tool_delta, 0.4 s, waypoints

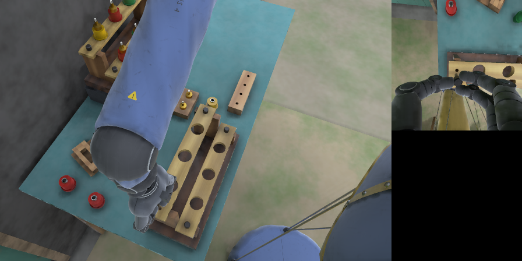R -84 715 202, 4 100 6, 39 -7 92, 4, tips 0 -16 158, 15 14 160, -15 8 159. Base. Camera 944, 2 86 50, 100 -2 0

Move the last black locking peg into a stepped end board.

R499501504501500500496t500503499i500495498m500498499 B500500500
